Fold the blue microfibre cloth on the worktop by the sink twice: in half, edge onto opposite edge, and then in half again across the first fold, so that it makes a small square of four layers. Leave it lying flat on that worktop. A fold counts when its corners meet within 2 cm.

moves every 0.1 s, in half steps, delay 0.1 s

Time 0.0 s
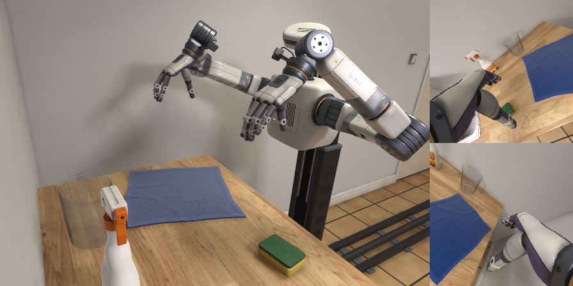C522 R468561503500600500413500451096t515488623i521606624m504606625r487607622l472604602e482545592 L531561427500600500587500549096t515512623i521394624m504394625r487393622l472396602e618563430

hold
B502500494
B507500482
B512500472
B512501472
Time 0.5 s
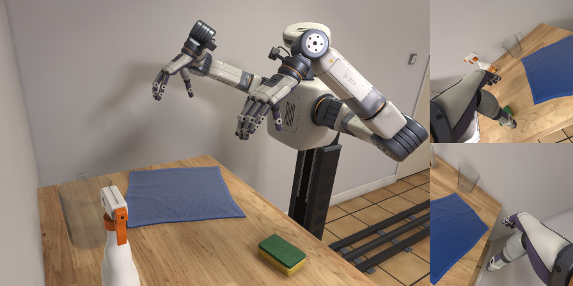C522 R464561508499600500411500455096t515488623i521606624m504606625r487607622l472604602e481545596 L524561429500600500589500545096t515512623i521394624m504394625r487393622l472396602e610563428

hold
hold
hold
hold
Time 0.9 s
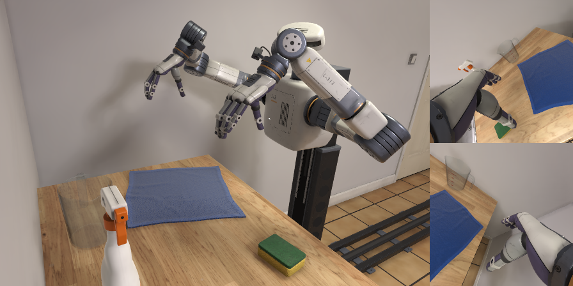C522 R460561510500600500410500457096t515488623i521606624m504606625r487607622l472604602e480545598 L518561430500600500590500543096t515512623i521394624m504394625r487393622l472396602e604563427

hold
hold
hold
hold
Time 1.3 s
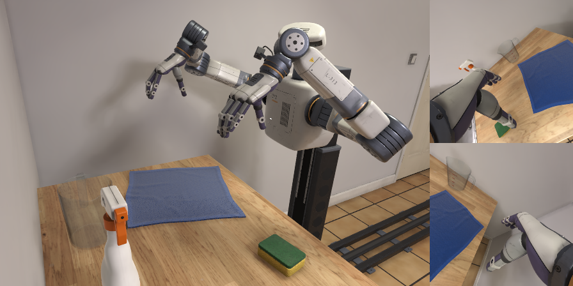C522 R460561510500600500410500457096t515488623i521606624m504606625r487607622l472604602e481545598 L518561430500600500590500543096t515512623i521394624m504394625r487393622l472396602e604563427

hold
hold
hold
R492508494500502500500t500506501i500494501m500493500r500493500l500495503 L481508498500502500500t500494501i500506501m500507500r500507500l500505503
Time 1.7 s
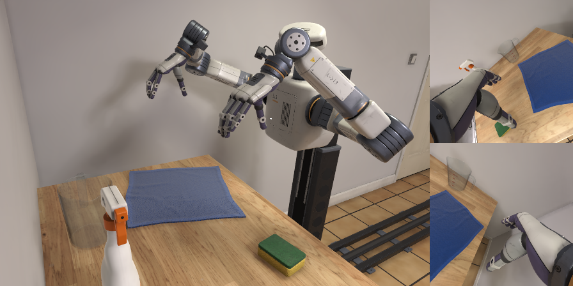C522 R460561510500600500410500457096t515488623i521605624m504606625r487606622l472604602e481545598 L518561430500600500590500543096t515512623i521395624m504394625r487393622l472396602e604563427

R487516487500504500500t500512501i500488501m500488500r500488500l500491505 L464516497499504502500t500489501i500512501m500512500r500512500l500509505
R476528478500506500500t500512501i500486501m500488500r500488500l500491504 L440528495499506504500t500488501i500514501m500512500r500512500l500509504
R467538474500506500500t500513500i500488500m500488500r500488500l501490504 L421536493499506504500t500487500i500512500m500512500r500512500l501510504
R461546469500508500500t500512500i500489500m500488500r500488500l501492503 L408546493499508504500t500488500i500511500m500512500r500512500l501508503
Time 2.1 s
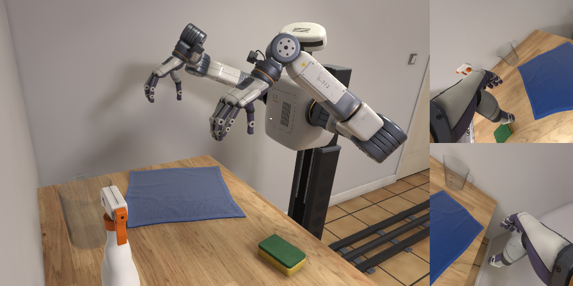C522 R456566507500600500408500460075t515502624i521590626m504593625r488593622l472594607e481547595 L508565429498600499592502540075t515499624i521410626m504407625r488407622l472406607e599564428

R459554467501510498500t500512500i500489500m500488500r500488500l500484502 L403552494499510504500t500488500i500511500m500512500r500512500l500516502
R462558467500510500500t500512500i500489500m500488500r500488500l500486501 L403556494498510506500t500487500i500511500m500512500r500512500l500514501
R464560468500510500500t500511500i500488500m500488500r500488500l500490499 L404560492498508506500t500489500i500512500m500512500r500512500l500510499e444516512
R464564468498508499500t500510500i500495500m500489500r500490500l500498499 L405564493498508506500t500490500i500505500m500511500r500510500l500502499e446518513
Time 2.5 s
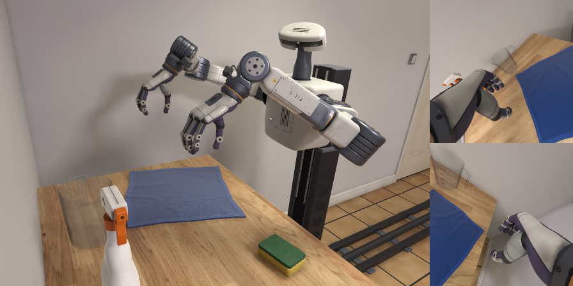C522 R448578500501600501406501467042t515518624i521574626m504575625r488575622l473577609e481552589 L487578427495600499594505533042t515482624i521426626m504425625r488425622l473423609e587567429

R463566470498508499500t500503500i500494500m500495500r500495500l500496500 L408566493498508506500t500498500i500506500m500505500r500505500l500504500e447518514
R464570468500508500500t500502500m500497500r500497500 L408570496498510506500t500498500m500503500r500503500e445528517
R465572470500508500500i500498500 L413572494498508506500i500502500e445530520
R467576471500508500500t501509498i500495499m500496499 L415576494498508506500t500490498i500505499m500504499e444534522
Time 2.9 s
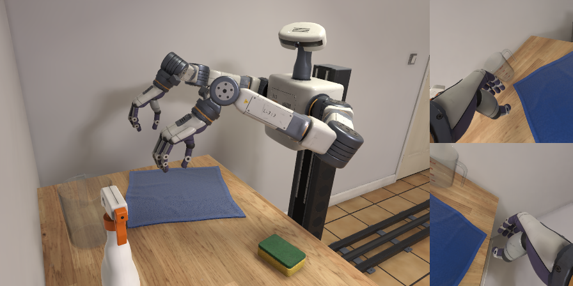C522 R441592494502600501404502472035t515521624i521571626m504571625r488571622l473573609e482559582 L469591426492600498596508528035t515479624i521429626m504429625r488429622l473427609e576572433

R469576472500508500500t500503499i500498499m500499499 L421576493498506506500t500496499i500503499m500501499e448528523
R473576476500508500500t500501500i500500499m500501500 L430574495499506504500t501491498i500505499m500502499
R478574480500506500500i500502501m500502501 L440572495499506504500t500503501i500498501m500498501
R481554485499504502500i500502501 L454556496i500497501
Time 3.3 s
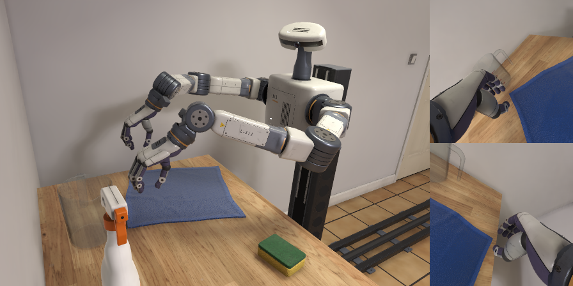C522 R437605490502600501403502476031t515524624i521570625m504570625r488571622l473573609e483566575 L457604425490599498597511524025t516472623i521433625m504431625r488429622l473427609e565577437

R488538490499504502500 L468540498499502504500
R495520496 L484518500
hold
R500500500
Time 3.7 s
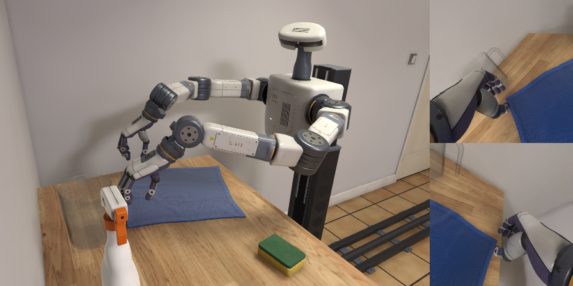C522 R435610489502600500403502478032t515524624i521571626m504571626r488571622l473573609e484568574 L453609424488599497597512523032t515476624i521430626m504430626r488429622l473427609e562580439

L501500498
hold
R497506500 L494508498
R493516499 L487518497
